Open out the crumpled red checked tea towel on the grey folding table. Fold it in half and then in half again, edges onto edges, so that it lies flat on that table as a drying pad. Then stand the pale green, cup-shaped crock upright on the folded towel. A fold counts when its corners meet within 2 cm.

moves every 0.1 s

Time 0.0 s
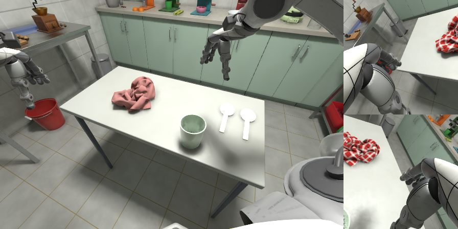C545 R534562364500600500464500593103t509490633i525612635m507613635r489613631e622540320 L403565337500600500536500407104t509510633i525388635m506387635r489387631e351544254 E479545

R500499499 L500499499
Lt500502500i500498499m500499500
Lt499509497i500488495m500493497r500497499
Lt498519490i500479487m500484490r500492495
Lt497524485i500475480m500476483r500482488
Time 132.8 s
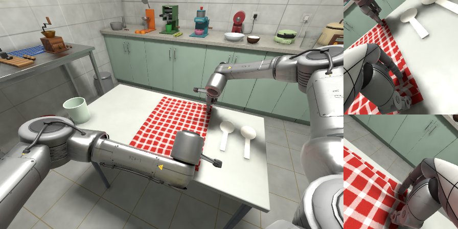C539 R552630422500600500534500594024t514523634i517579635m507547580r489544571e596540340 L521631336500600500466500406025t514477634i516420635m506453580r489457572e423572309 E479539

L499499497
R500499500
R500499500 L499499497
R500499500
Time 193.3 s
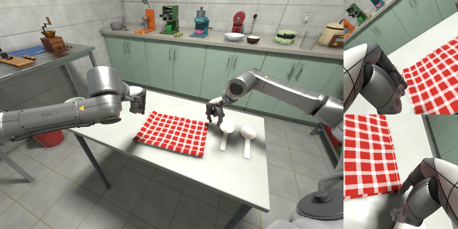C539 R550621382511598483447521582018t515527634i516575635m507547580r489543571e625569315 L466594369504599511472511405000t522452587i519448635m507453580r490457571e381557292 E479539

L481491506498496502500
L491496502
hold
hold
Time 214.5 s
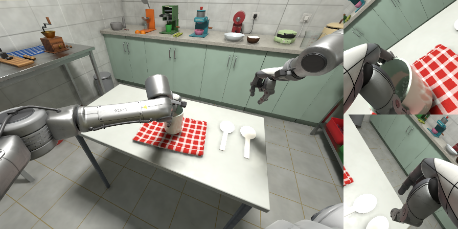C539 R581580371499600508484492598018t515527634i517575635m507547580r489543571e643554281 L502610379502600504464504407097t509506633i526388635m507398636r488398631e414563308 E479539

Lt493480502
Lt493480502
Lt493480502
Lt493480502
L500500499t493480502
L500502499t493480502
L500504498t493480502
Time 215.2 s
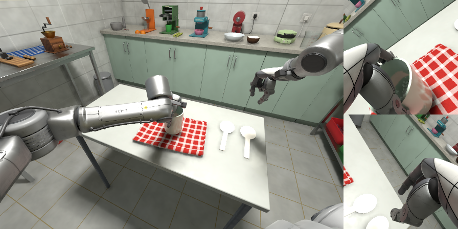C539 R581580371499600508484492598018t515527634i517575635m507547580r489543571e643554281 L502611379502600504464504407097t509506633i526388635m507398636r488398631e414563308 E479539

L499505498t493480502
L499506498t493480502
L499507499t493480502
L500505499t493480502
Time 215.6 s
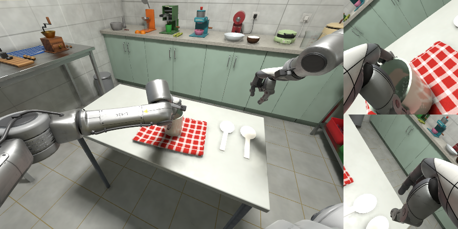C539 R581580371499600508484492598018t515527634i517575635m507547580r489543571e643554281 L502615379502600504464504407097t509506633i526388635m507398636r488398631e414566308 E479539

L500503498t493480502
L499500498t493480502
Lt493480502
L499499499t493480502
Lt493480502
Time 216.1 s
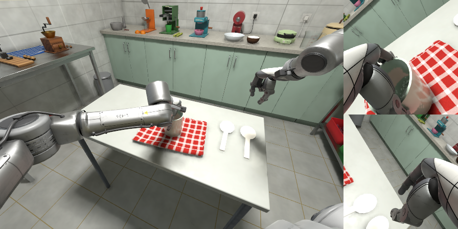C539 R581580371499600508484492598018t515527634i517575635m507547580r489543571e643554281 L502615379502600504464504407097t509506633i526388635m507398636r488398631e414567308 E479539

Lt495485502i499513504m500511500
Lt498495501i500504501m500504500
L499500499t500501500i500501500m500499500
Lr500499500
Li498507503m500499500r500498500
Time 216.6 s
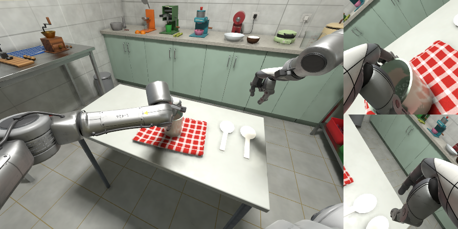C539 R581580372499600508484492598018t515527634i517575635m507547580r489543571e643554281 L502615379502600504464504407104t509510632i528380632m507396636r488398631e414567308 E479539

Lt500499501i498506503m500499500
Lt500500501i498505502m500497500r500496500
Lt500503500i498502500m500491499r500491500
Lt500501499i498496497m500488497r500486498
Lt500501498i497493494m499487495r500486496
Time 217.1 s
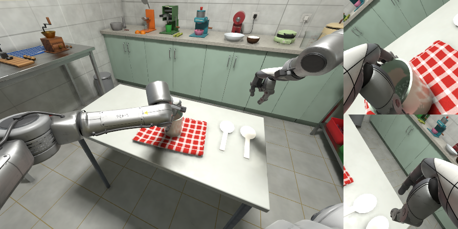C539 R581580372499600508484492598018t515527634i517575635m507547580r489543571e643554281 L502615379502600504464504407104t508519630i526379632m507388636r488388631e414567308 E479539

Lt500504495i497493491m499488493r500489494
Lt499509494i499488485m499488492r500492494
Lt499508495i501493494r500492494
L500498498t499506498i501498500
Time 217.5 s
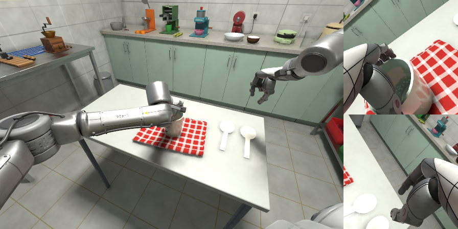C539 R581580371499600508484492598018t515527634i517575635m507547580r489543571e643554281 L502616379502600504464504407104t508520627i524370620m506375628r488377625e414567308 E479539

Lt499505499i501504505
Li500505505
L499498499i500503503
L499494499
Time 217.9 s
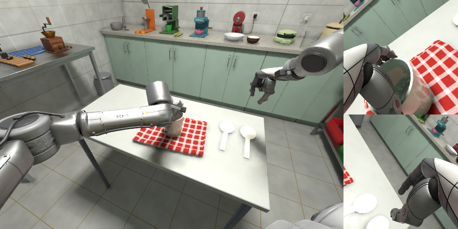C539 R581580371499600508484492598018t515527634i517575635m507547580r489543571e643554281 L502615379502600504464504407104t507526626i525372625m506372626r488372622e414567308 E479539

L500489499
L500482499
L500476498
L499470498
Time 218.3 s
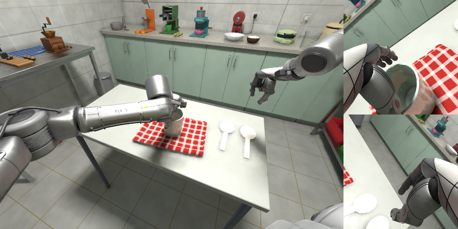C539 R581580371499600508484492598018t515527634i517575635m507547580r489543571e643554281 L502609379502600504464504407104t507526626i525373626m506372626r488372622e414563308 E479539

L499465499
L498462498e501475502
L495461497e498473501
L486465494501498500500e490478497
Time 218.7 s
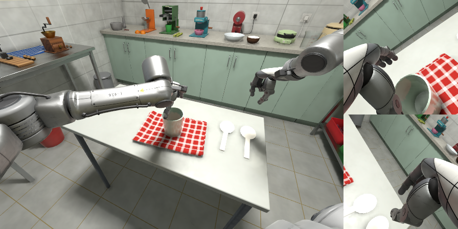C539 R581580371499600508484492598018t515527634i517575635m507547580r489543571e643554281 L501596379502600504464504407104t507526626i525373626m506372626r488372622e413553309 E479539

L476471490501496500500
L465480486500494500500
L457487483500493500500
L453491482500492500500
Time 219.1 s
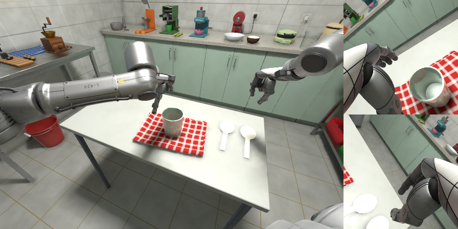C539 R581580371499600508484492598018t515527634i517575635m507547580r489543571e643554281 L488585374502600506472506404104t507526626i525373626m506372626r488372622e401549305 E479539

L451492481500492500500e461495480
L450492481500492500500
L449493480499492500500
L450493480499491500500
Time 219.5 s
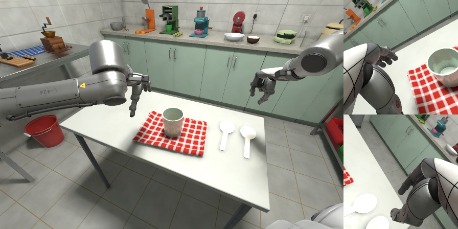C539 R581580372499600508484492598018t515527634i517575635m507547580r489543571e643554281 L468582367502600507483507402104t507526626i525373626m506372626r488372622e384547295 E479539

L449493480500491501500
L449492481500492501500
L449493481500492501500
L450493480500491500500e470493467
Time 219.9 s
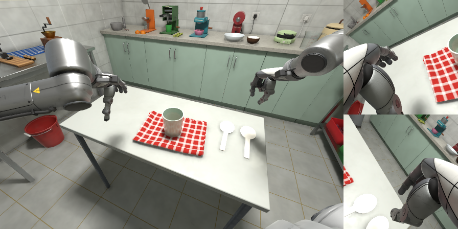C539 R582580372499600508484492598018t515527634i517575635m507547580r489543571e643554281 L447579359500600508495508400104t507526626i525373626m506372626r488372622e370547283 E479539

L449493480500491500500
L449492480499492500500
L449492481499492500500
L450492481500491500500
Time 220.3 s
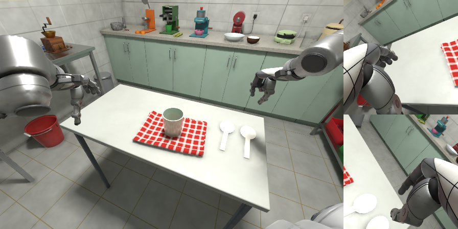C539 R582580372499600508484492598018t515527634i517575635m507547580r489543571e644554281 L426576352500600508507508401104t507526626i525373626m506372626r488372622e358544267 E479539

L451493481500491500500
L454493482500492501500
L458493483500493501500e487492467
L467495487500495500500e490492472
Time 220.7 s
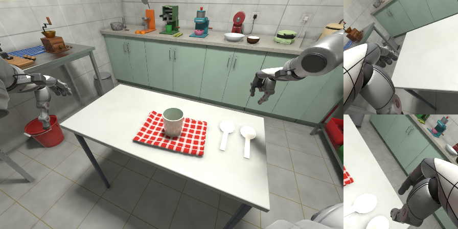C539 R582580372499600508484492598018t515527634i517575635m507547580r489543571e644554281 L406573345499600509519509402104t507526626i525373626m506372626r488372622e351542252 E479539

L477496490500496500500
L488498495
hold
hold
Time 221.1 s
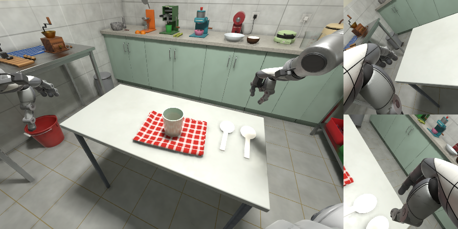C539 R582580372499600508484492598018t515527634i517575635m507547580r489543571e644554281 L400572343498600509522509403104t507526626i525373626m506372626r488372622e349540246 E479539

hold
hold
L499499498
hold
hold
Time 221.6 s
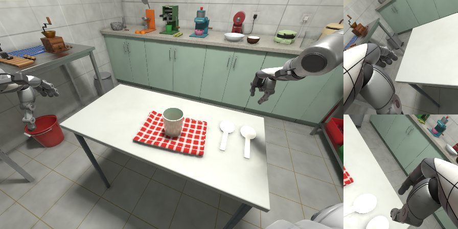C539 R582580372499600508484492598018t515527634i517575635m507547580r489543571e644554281 L400572343498600508522509403104t507526626i525373626m506372626r488372622e349540246 E479539

hold
hold
hold
hold
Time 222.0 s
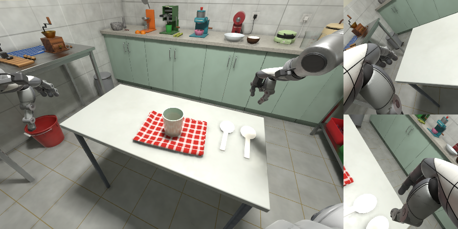C539 R582580372499600508484492598018t515527634i517575635m507547580r489543571e644554281 L400572343498600508522509403104t507526626i525373626m506372626r488372622e349540246 E479539

hold
hold
hold
hold
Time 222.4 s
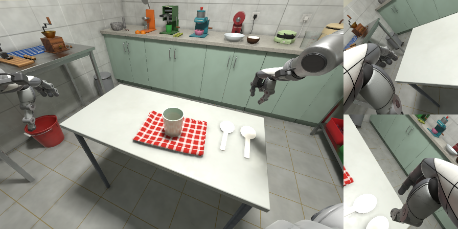C539 R582580372499600508484492598018t515527634i517575635m507547580r489543571e644554281 L400572343498600508522509403104t507526626i525373626m506372626r488372622e349540246 E479539

done
